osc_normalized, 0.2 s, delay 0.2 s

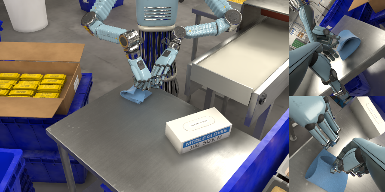R 526 -113 63, -35 -38 -86, 59 63 -51, 0, tips 18 76 126, 18 94 126, 7 68 79, -10 65 57, -22 62 51. L 461 -2 51, 11 14 -98, -76 65 0, 108, tips 16 -23 126, 25 -155 128, 7 -155 127, -11 -156 122, -28 -156 103. Camera 1676 -138 881, -79 3 -61, 4 100 0

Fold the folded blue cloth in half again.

[0.005, 0.006, -0.010, -0.001, 0.000, 0.007, 1.00, 0.000, 0.000, 0.000, 0.000, 0.000, 0.000, 0.000, 0.000, 0.000, 0.000, 0.000, 0.000, 0.000, 0.000, 0.000, 0.000, -0.016, -0.054, 0.000, 0.000, 0.000, -1.00, 0.000, 0.000, 0.000, 0.000, 0.000, 0.000, 0.000, 0.000, 0.000, 0.000, 0.000, 0.000, 0.000, 0.000, 0.000]
